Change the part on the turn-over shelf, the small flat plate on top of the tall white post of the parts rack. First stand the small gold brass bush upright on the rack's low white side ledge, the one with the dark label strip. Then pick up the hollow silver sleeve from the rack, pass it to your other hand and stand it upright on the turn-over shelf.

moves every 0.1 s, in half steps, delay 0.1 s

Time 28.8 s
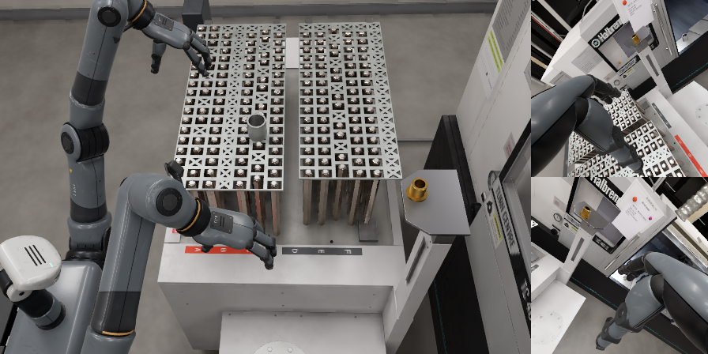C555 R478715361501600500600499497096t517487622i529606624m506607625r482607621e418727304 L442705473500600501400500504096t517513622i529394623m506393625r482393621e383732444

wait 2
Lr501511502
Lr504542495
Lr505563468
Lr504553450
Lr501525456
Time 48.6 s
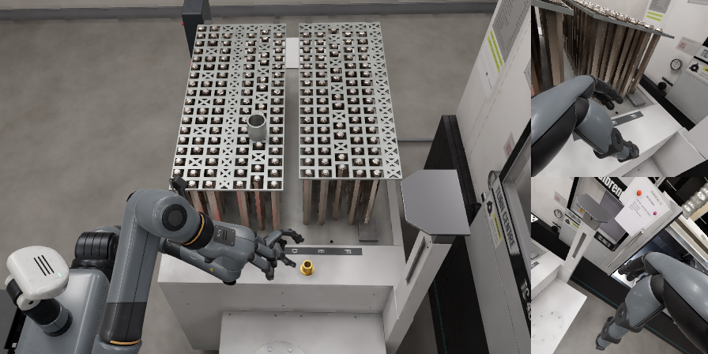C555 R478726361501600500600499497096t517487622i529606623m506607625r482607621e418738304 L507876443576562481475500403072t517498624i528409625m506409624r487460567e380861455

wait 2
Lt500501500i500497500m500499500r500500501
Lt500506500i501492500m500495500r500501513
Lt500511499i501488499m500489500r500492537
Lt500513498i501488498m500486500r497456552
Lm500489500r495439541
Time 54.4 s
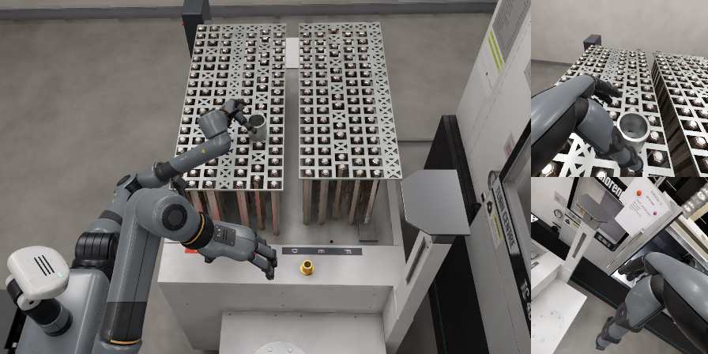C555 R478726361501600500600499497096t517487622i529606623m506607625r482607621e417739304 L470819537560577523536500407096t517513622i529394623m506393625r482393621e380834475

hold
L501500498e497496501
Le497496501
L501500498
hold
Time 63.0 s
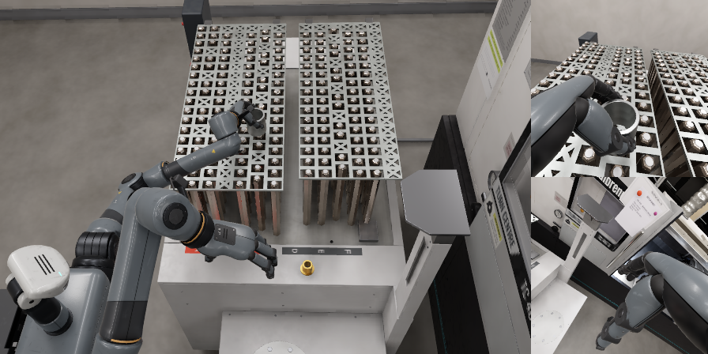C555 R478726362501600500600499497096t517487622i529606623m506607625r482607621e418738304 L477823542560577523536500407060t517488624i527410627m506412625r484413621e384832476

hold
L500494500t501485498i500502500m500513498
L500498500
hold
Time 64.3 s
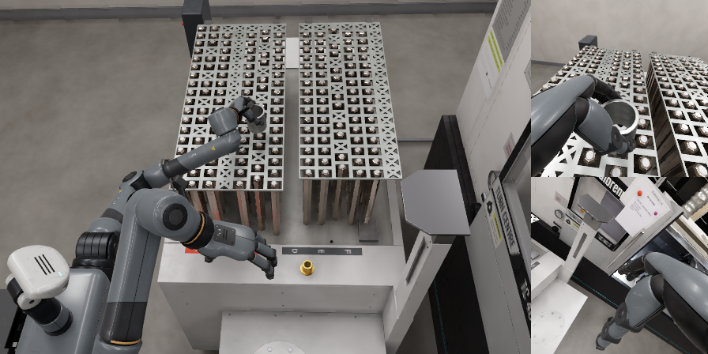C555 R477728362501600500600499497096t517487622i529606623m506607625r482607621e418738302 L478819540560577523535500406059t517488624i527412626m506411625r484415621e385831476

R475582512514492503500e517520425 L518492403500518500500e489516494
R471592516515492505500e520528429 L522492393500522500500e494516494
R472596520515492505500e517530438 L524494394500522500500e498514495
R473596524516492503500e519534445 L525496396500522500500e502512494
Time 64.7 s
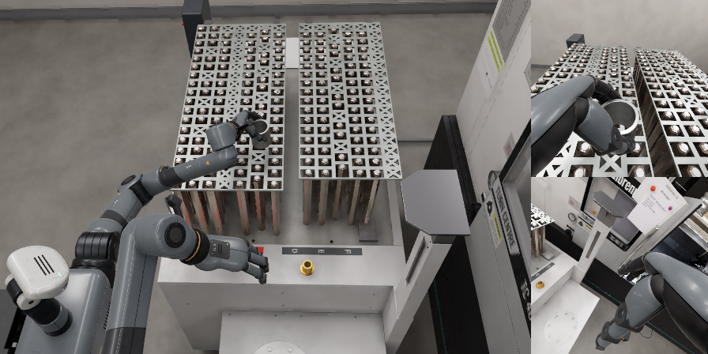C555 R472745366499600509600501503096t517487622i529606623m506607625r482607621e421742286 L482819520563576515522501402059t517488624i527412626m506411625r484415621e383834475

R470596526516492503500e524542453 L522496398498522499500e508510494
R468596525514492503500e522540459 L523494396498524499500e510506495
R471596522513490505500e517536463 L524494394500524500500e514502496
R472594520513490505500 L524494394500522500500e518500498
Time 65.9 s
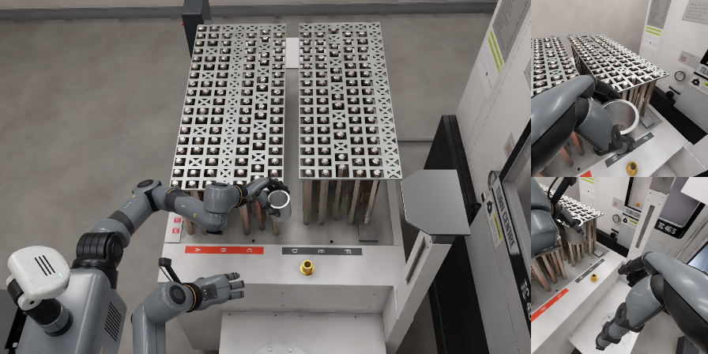C555 R454810384488591539597503523096t517487622i529606623m506607625r482607621e433768267 L495821451562577482471501404059t517488624i527412626m506411625r484415621e393837472

R469596528516492503500 L450590491497520501500e401546485
R470596526516492503500 L446592505498516499500e388540481
R471596524514492503500 L445592507500516500500e386530476
R473596523514492503500 L447592505502516501500e388520470
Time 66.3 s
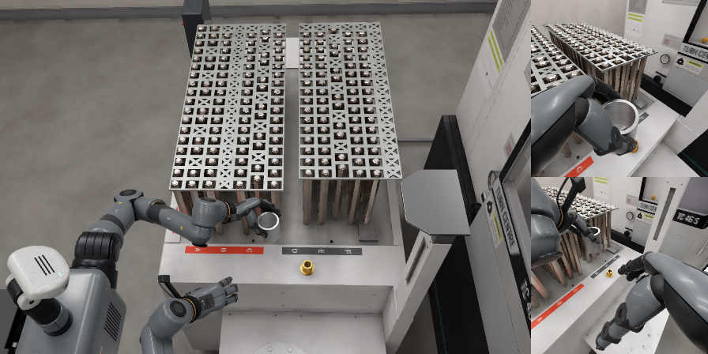C555 R447831390483586548595503530096t517487622i529606623m506607625r482607621e440783268 L486841446557577472456500410059t517488624i527412626m506411625r484415621e373846469

R473596523516492503500 L447594505502514501500e391510465
R473594523516492503500 L447594507499514502500e398502463
R473588523514492503500 L447592507499516502500e407494462
R479570518510494501500 L447592507500516500500e417488463
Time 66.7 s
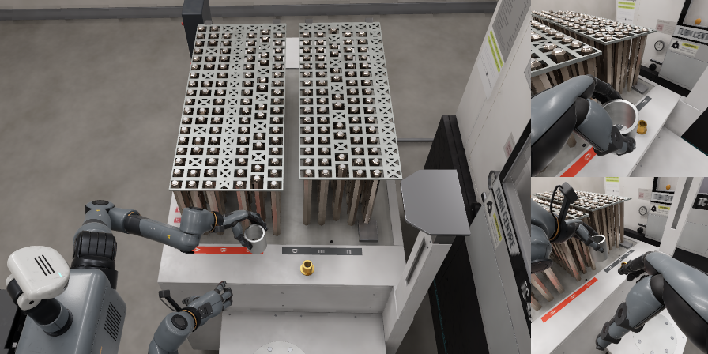C555 R441852395477580555593502537096t517487622i529606623m506607625r482607621e443804271 L474861447553578466446500416059t517488624i527412626m506411625r484415621e349849461

R488546511508496501500 L445594507502514501500e427484467
R494522504 L445594507502514501500
R498508499 L449592506500516500500
L454590505499514502500
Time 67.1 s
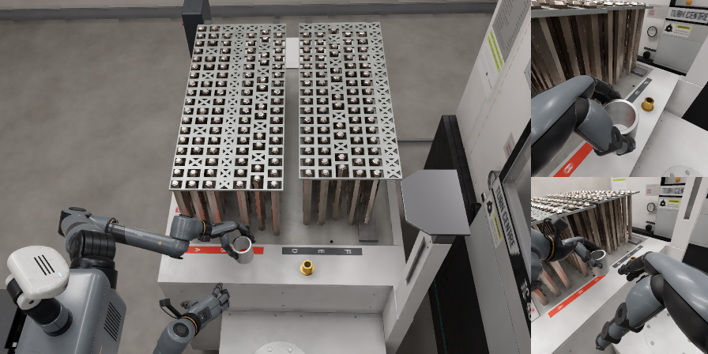C555 R438863399474577559592500540096t517487622i529606623m506607625r482607621e442817272 L462882449548578461436501423059t517488624i527412626m506411625r484415621e332846454

L460588505499512502500
L476576502
L492564499500502500500
L499544497
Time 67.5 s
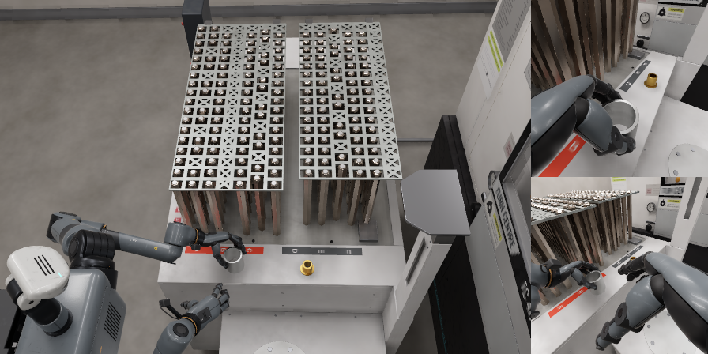C555 R438864398474577559592500540096t517487622i529606623m506607625r482607621e442817272 L453902450544578456430500429059t517488624i527412626m506411625r484415621e327845449

L500526500
L500512500
L500504500t501488499m500511499
Lt500496500m500504500
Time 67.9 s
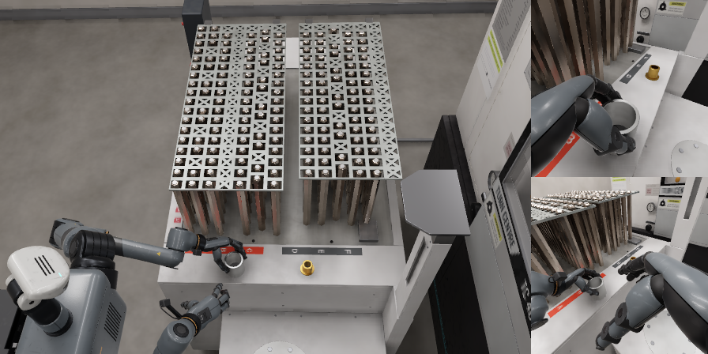C555 R438864398474577559592500540096t517487622i529606623m506607625r482607621e442817272 L453909449544578456429500429059t517488624i527412626m506411625r484415621e328849446

Lt500501500i500499500m500499500r500499500
Lt500501500i500498500m500499500r500498500
Lt500501500i500497500m500498500r500497500
Lt500502500i500497500m500497500r500497500
Lt500507500i501493500m500494500r499493500
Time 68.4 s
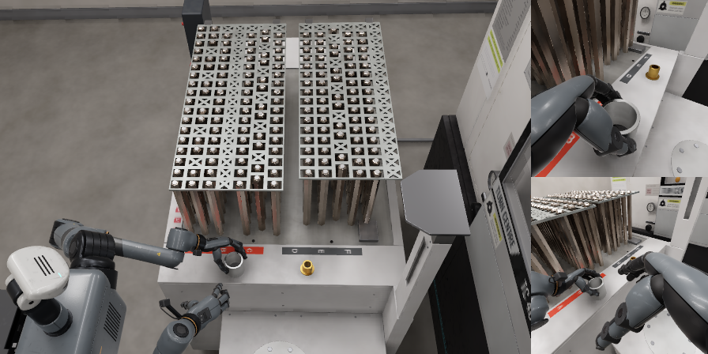C555 R438864398474577559592500540096t517487622i529606623m506607625r482607621e442817272 L453909449544579456429500429063t517490624i527411626m506410625r484413621e328849446

Lt500517499i501490499m500490499r499489500
Lt500519499i501490499m500487500r499488500
Li501491498m500492500r499491500
Lt500506499r499494500
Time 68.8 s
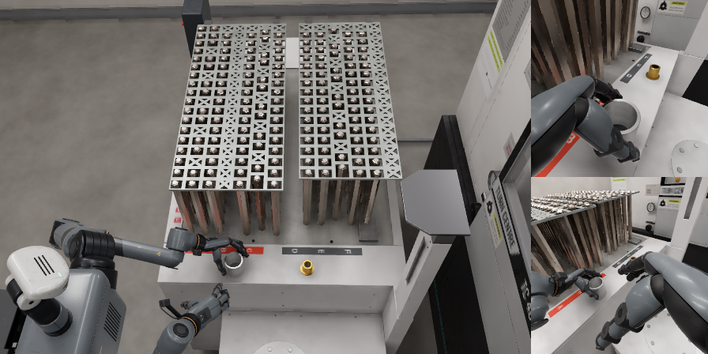C555 R438864398474577559592500540096t517487622i529606623m506607625r482607621e442817272 L453909449544579456429500429088t517504624i528400625m506400625r483402621e328849446

Li500497499
Li500499500
Li500502500
hold
hold
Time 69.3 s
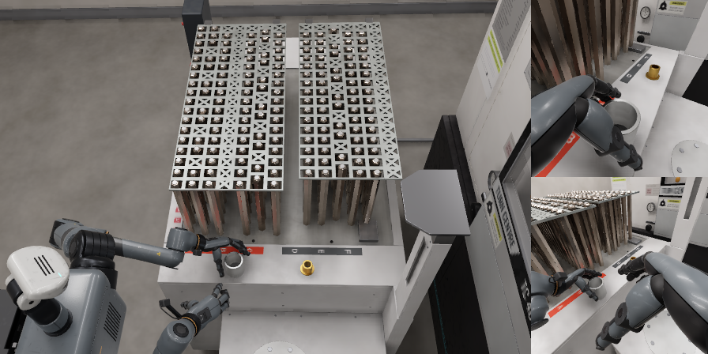C555 R438864398474577559592500540096t517487622i529606623m506607625r482607621e442817272 L453909449544579456429500429096t517510623i529395624m506396625r482396621e328849446

hold
hold
L499502502
hold
hold
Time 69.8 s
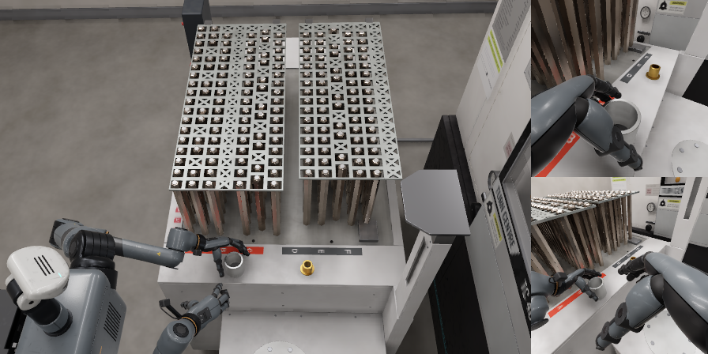C555 R438864398474577559592500540096t517487622i529606623m506607625r482607621e442817272 L453909450544579456429500429096t517510623i529397624m506396625r482396621e328849446

hold
L493482508
L486462516e483462524
L478444522e477444530
R501502504 L479430525499500497500e475436530
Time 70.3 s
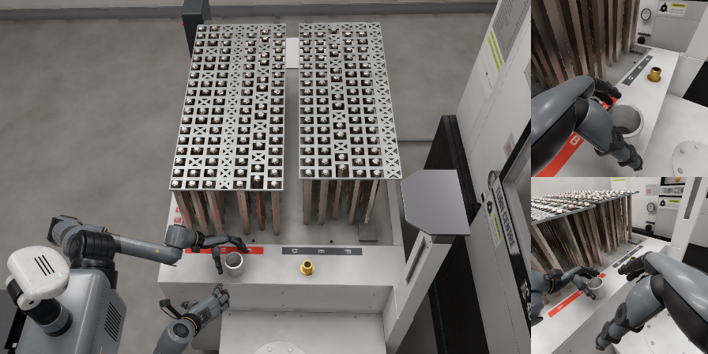C555 R438864398474577559592500540096t517487622i529606623m506607625r482607621e442817272 L452905451544579456429500429096t517510623i529397624m506396625r482396621e327845449

R507512517 L500422513496500494500
R514524532 L526420498493502489500
R524540553 L547424486490504486500
R531554570e508536568 L558428478489504483500
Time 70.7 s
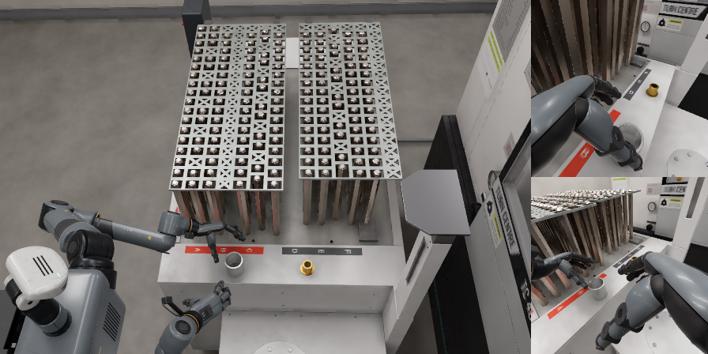C555 R439866401474577559592500540096t517487622i529606623m506607625r482607621e443820275 L451891454546576455429501429096t517510623i529397624m506396625r482396621e324835455

R534560579e505536578 L563428477487502481500
R534560579e498540580 L563426477487502481500
R532560579e491540582 L562426475487502483500
R533560577e485538581 L560426472487502483500
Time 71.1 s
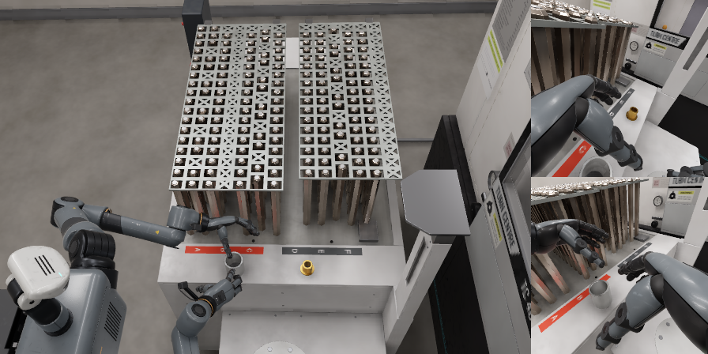C555 R447879419474577558592501540096t517487622i529606623m506607625r482607621e444828292 L466872449555564446428504431096t517510623i529397624m506396625r482396621e331838459

R533558577e479536581 L560428474489504482500
R530554572e475534578 L562428475489504482500
R523544556e477526562 L560428472489502482500
R517530537e481516544 L559428469489502482500
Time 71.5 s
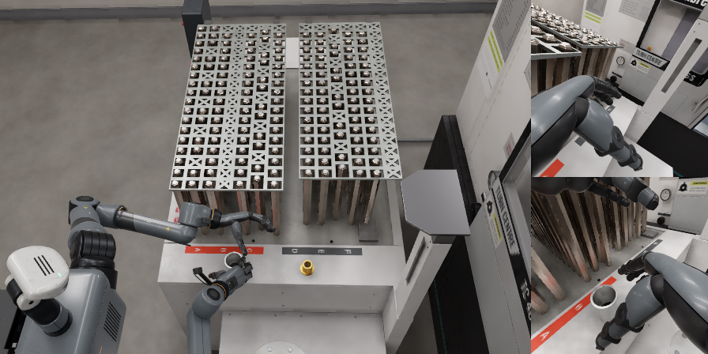C555 R453892435474577558591500541096t517487622i529606623m506607625r482607621e440835310 L480855443561551440427508432096t517510623i529397624m506396625r482396621e343843463

R509512516e488508521 L558426465489502482500
R503502503e496504505 L557426462491502482500
Re498504499 L556428460491502482500
R501500498500502500500 L555428462494502481500
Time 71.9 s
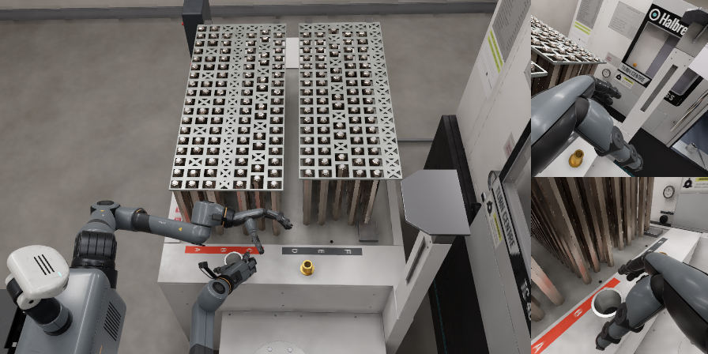C555 R456896441474577559592500540096t517487622i529606623m506607625r482607621e437837316 L493839435566537435427512433096t517510623i529397624m506396625r482396621e358851463

L553430463494502481500
L548434464493502483500e575522483
L538448471494500487500e560514487
L525466481496500492500e541508486
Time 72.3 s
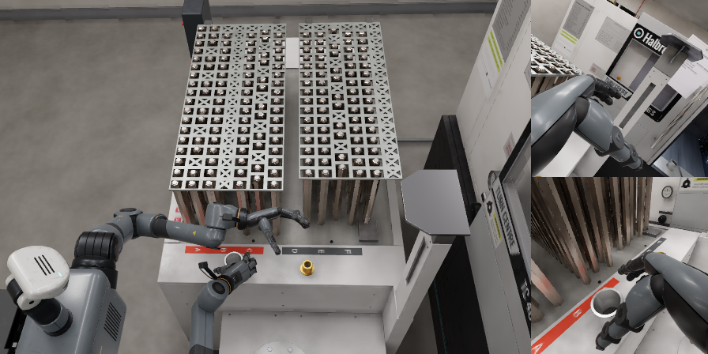C555 R456896441475577559592500539096t517487622i529606623m506607625r482607621e437838316 L505823427569524432428519433096t517510623i529397624m506396625r482396621e375857459

L512482489499500496500e520506490
hold
hold
hold
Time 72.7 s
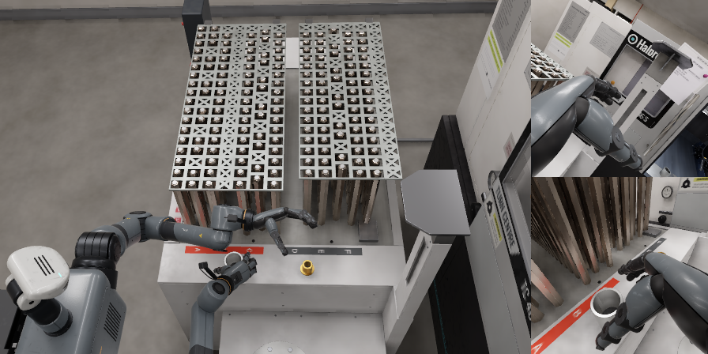C555 R456896440475577559592500539096t517487622i529606623m506607625r482607621e437838316 L508818424570521432429521433096t517510623i529397624m506396625r482396621e381858458

R502516511
R502534524r500498500
R497542528502500501500t500505502i500497501m500498500
R493542527t500501501i500498501e469526536
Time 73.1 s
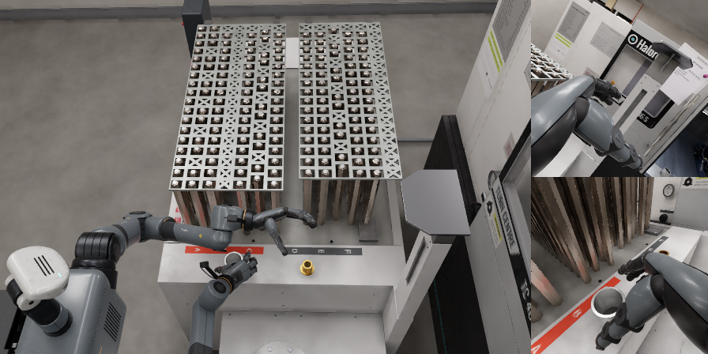C555 R456900443474577559592500540096t517487622i529606623m506607625r482606621e434840319 L508818424570521432429521433096t517510623i529397624m506396625r482396621e381859458

R492538525t500507502i500496501e471520535
R492530518t500499500i500501500
R495516509
Ri500504499
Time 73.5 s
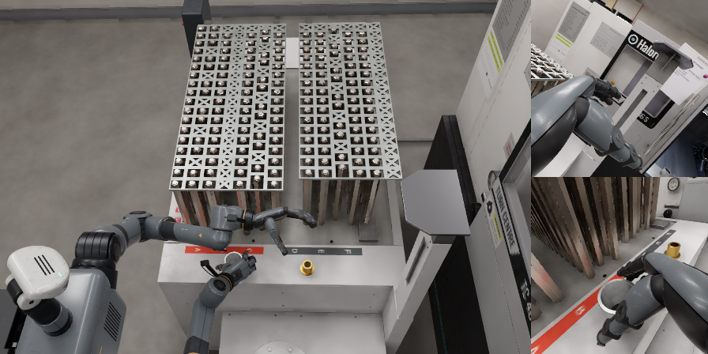C555 R454908449474576559592500540094t517492623i528600625m506605625r482605621e428845326 L508818424570521432429521433096t517510623i529397624m506396625r482396621e381859458

hold
hold
Rt500503501i500497501m500497500r500497500
Rt500508501i499495501m500495500r500495500
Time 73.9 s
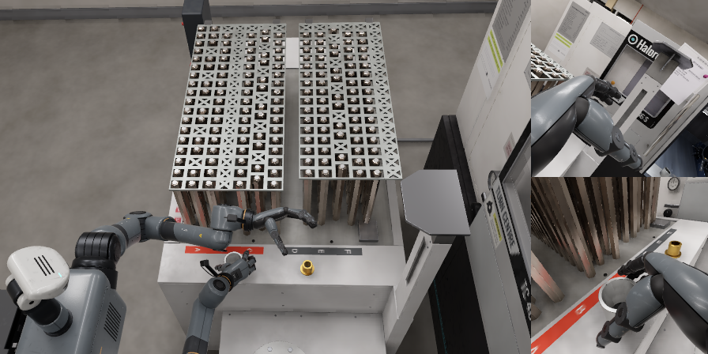C555 R454909449474576559592500540096t517489623i529604624m506605625r482605621e427845327 L508818424570521432429521433096t517510623i529397624m506396625r482396621e381859458

Rt500508501m500495500
Ri500496500m500495500r500495500
Rt500504500i500497500m500495500r500495500
Rt500504500i500497500m500495500r500495500
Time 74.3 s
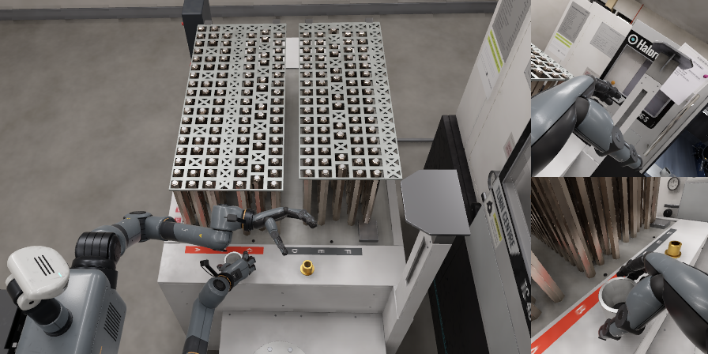C555 R454909449474576559592500540084t517498624i528598625m506599625r483599621e427845327 L508818424570521432429521433096t517510623i529397624m506396625r482396621e381859458

Rt500504500i500497500m500495500r500495500
Rt500504500i500497500m500495500r500495500
Rt500504500i500497499m500495500r500495500
Rt500504500i500497499m500495500r500495500
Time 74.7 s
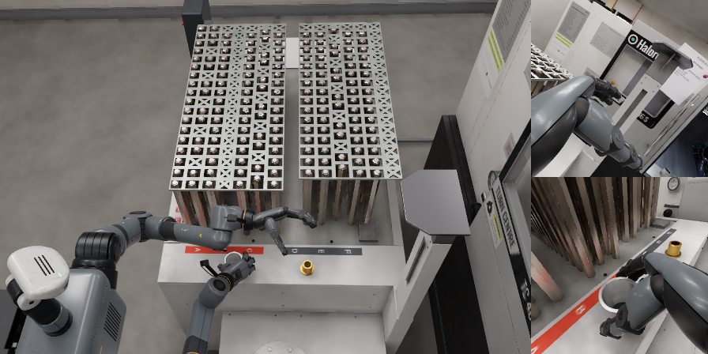C555 R454909449474576559592500540074t517502624i528594625m506593624r483592621e427845327 L508818424570521432429521433096t517510623i529397624m506396625r482396621e381859458

Rt500504500i500497500m500495500r500495500
Rt500504500i499494500m500495500r500495500
Rt500504500m500499500r500495500
Rt500504500i500495500m500501500r500495500
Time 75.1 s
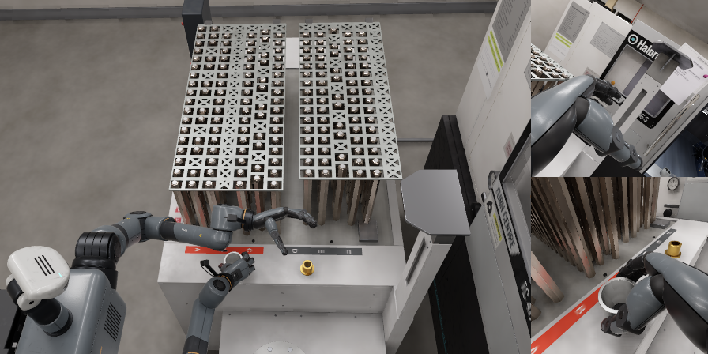C555 R454909449474576559592500540065t517507624i527588625m506588625r484586621e427845327 L508818424570521432429521433096t517510623i529397624m506396625r482396621e381859458

Ri500495500r500495500
Rt500499500i500495500r500495500
Rt500503500i500498500m500499500r500499500
Rt500511500i500495500m500496500r500499500
Rt501520499i499492500m500494500
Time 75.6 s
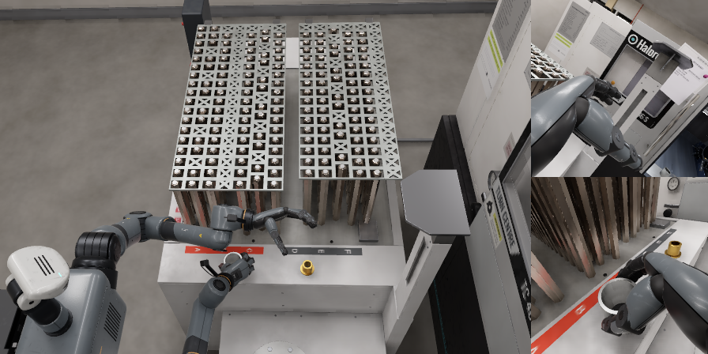C555 R454909449474576559592500540063t517507624i527584625m506589625r484581621e427845327 L508818424570521432429521433096t517510623i529397624m506396625r482396621e381859458

Rt501521498i499490500r500498500
Rt501521497i499489499m500494499r500497500
Ri499488499m500493499
hold
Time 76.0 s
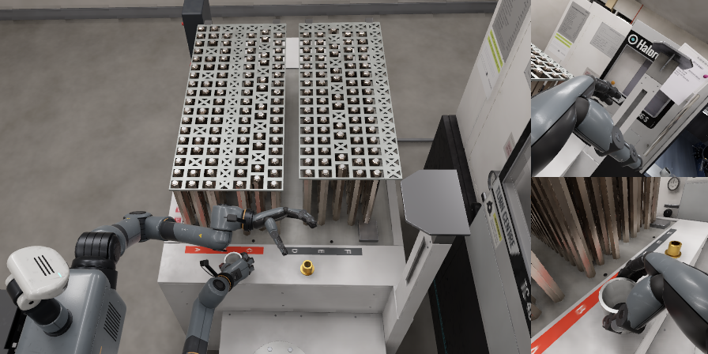C555 R454909449474576559592500540059t517510624i527584625m506587625r484582621e427845327 L508818424570521432429521433096t517510623i529397624m506396625r482396621e381859458

hold
R501492498
R501484498
R500480500498500499500
R500482500
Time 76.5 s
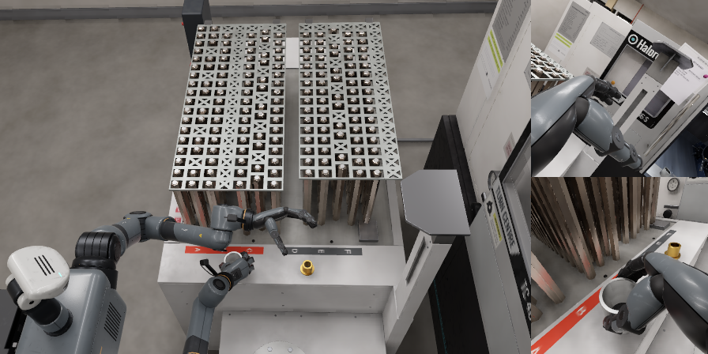C555 R454907449474576559592500539059t516510624i527584625m506587625r484582621e428844326 L508818424570521432429521433096t517510623i529397624m506396625r482396621e381859458

R497486501
hold
hold
Rt503520498
hold
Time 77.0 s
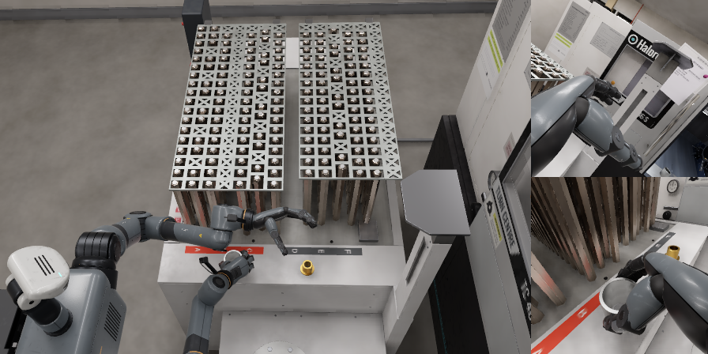C555 R454905449475577559592500539059t516510624i527584625m506587625r484582621e430842326 L508818424570521432429521433096t517510623i529397624m506396625r482396621e381859458

R499492497e501490498 L498492499e498492499
R499478497e501478498 L498480499e498478499
R500464500e500464500 L498466499e498466499
R498454499e503456499 L499454497e502458501
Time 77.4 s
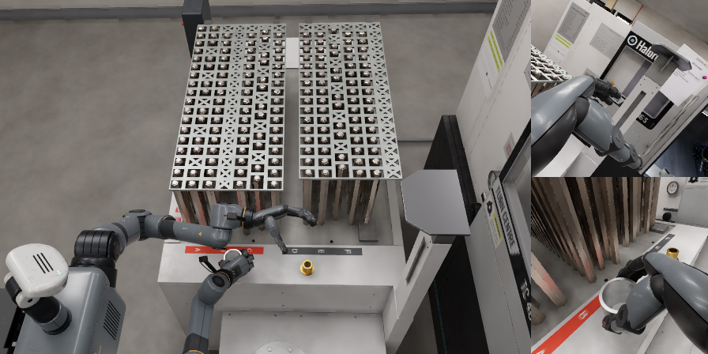C555 R454902449475577559592500539059t517510624i527584625m506587625r484581621e430840326 L508815424570521432429521433096t517510623i529397624m506396625r482396621e381856458

R498444499e506452496 L499444497e505454504
R501450498e505454498 L500450500e503456503
R501460498e503458499 L500460500e500460500
R501462498e500462500 L500462500e498462499
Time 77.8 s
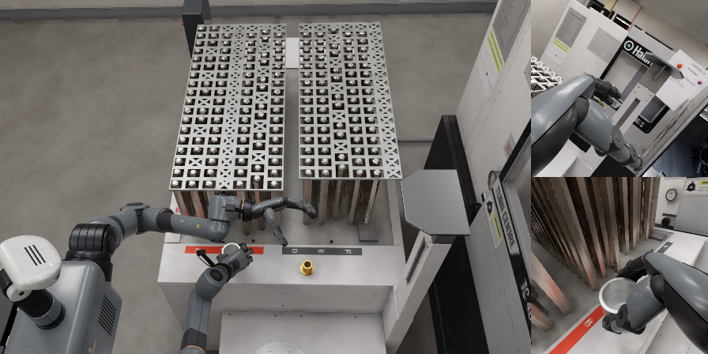C555 R454891449475577559592500539059t517510624i527584625m506587625r484581621e430830326 L508804424570521432429521433096t517510623i529397624m506396625r482396621e382847458

R500460500e500460500 L498462499e498460499
R500456500e501458498 L499458497e500460500
R498458499e501460498 L499460497e500460500
R499460497e501462498 L498460499e498460499
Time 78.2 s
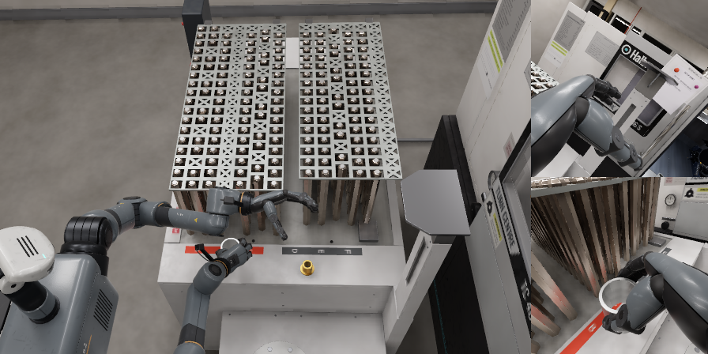C555 R454882449475577559592500539059t517510624i527584625m506587625r484581621e430821326 L508795424570521432429521433096t517510623i529397624m506396625r482396621e382838458

R501460498e501460498 L500460500e498460499
R500460500e500460500 L501460498e500460500
R500468500e497464501 L499468497e497464497
R498480499e495474502 L498482499e494474494
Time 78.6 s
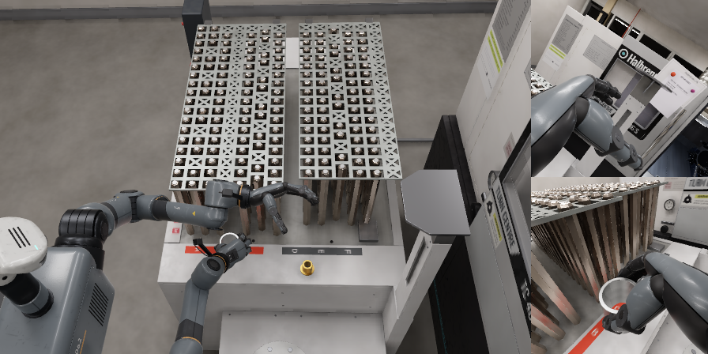C555 R454874449475577559592500540059t517510624i527584625m506587625r484581621e430813326 L508787424570521432429521433096t517510623i529397624m506396625r482396621e382829458

hold
hold
hold
hold
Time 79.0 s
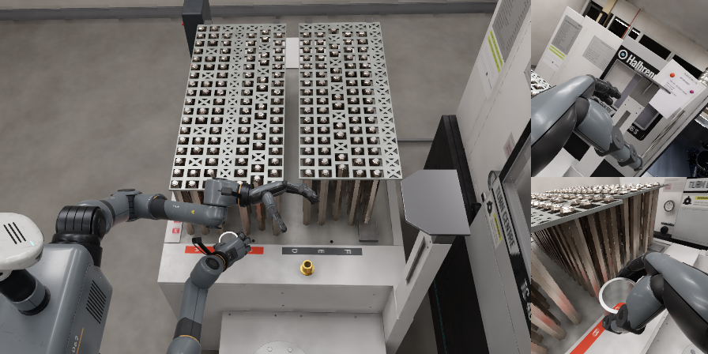C555 R454872449475577559592500540059t517510624i527584625m506587625r484581621e429810326 L508786424570521432429521433096t517510623i529397624m506396625r482396621e381826458

hold
R510488484500508500500
R522478467500516500500
R535468448500526500500
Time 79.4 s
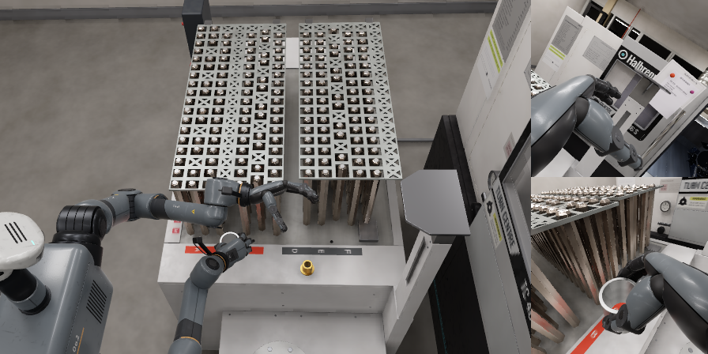C555 R456871447477577560594500535059t517510624i527584625m506587625r484581621e430810325 L508786425570521432429521433096t517510623i529397624m506396625r482396621e381826458

R542460438500534500500e518502447
R549458432500536500500e518500447
R549458432500536500500e514498452
R548456434500538500500e510498457
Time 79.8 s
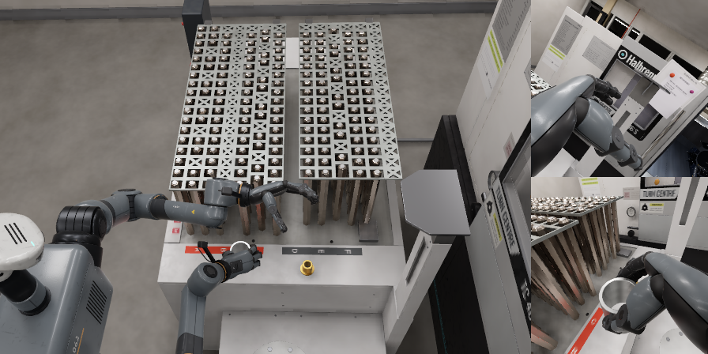C555 R466862433493577564599500511059t517510624i527584625m506587625r484581621e434810313 L508786424570521432429521433096t517510623i529397624m506396625r482396621e381826458

R547456436500538500500e508496463
R546458433500538500500e507496467
R549456432500538500500e506496470
R549454432500538500500e507494475
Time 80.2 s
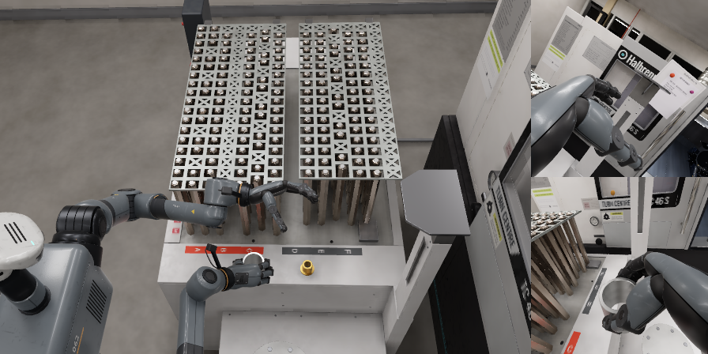C555 R477853419512576563598500482059t517510624i527584625m506587625r484581621e436810304 L508786424570521432429521433096t517510623i529397624m506396625r482396621e381826458

R549450432500538500500e508492477
R550440435500534500500e510488478
R549430436500530500500e512482479 L497498497t500496501i500503501m500502499r500503500
R546420440498526499500e513476479 L488502485m500504499r500504500
